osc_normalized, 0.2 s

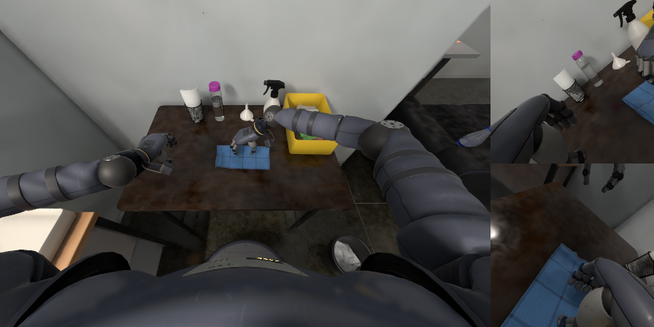R 551 5 716, 0 0 -100, 2 100 0, 48, tips 14 15 124, 21 78 125, 4 78 126, -13 79 121, -28 81 109. L 469 264 827, 34 -3 -94, -94 8 -34, 40, tips 15 -19 124, 21 -74 125, 4 -74 125, -13 -75 121, -28 -77 110. Base. Head 0 57. Camera 120 0 1300, 54 0 -84, 0 -100 0

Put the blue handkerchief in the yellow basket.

[0.001, -0.002, -0.033, 0.000, 0.000, 0.000, -0.01, 0.000, 0.000, 0.000, 0.000, 0.000, 0.000, 0.000, 0.000, 0.000, 0.000, 0.000, 0.000, 0.000, 0.000, 0.000, 0.000, 0.000, 0.000, 0.000, 0.000, 0.000, 0.17, 0.000, 0.000, 0.000, 0.000, 0.000, 0.000, 0.000, 0.000, 0.000, 0.000, 0.000, 0.000, 0.000, 0.000, 0.000, 0.000, 0.000, 0.000, 0.000, 0.000]
